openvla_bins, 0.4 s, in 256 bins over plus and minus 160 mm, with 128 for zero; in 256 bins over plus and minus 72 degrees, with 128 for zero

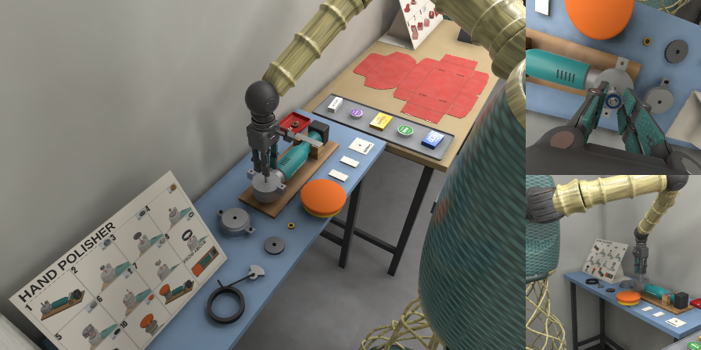R 8 -29 1139, 4 71 70, -59 59 -55, 26. Base. Camera 929, -4 -71 -71

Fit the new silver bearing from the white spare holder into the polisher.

129 144 143 128 128 128 0 128 128 128
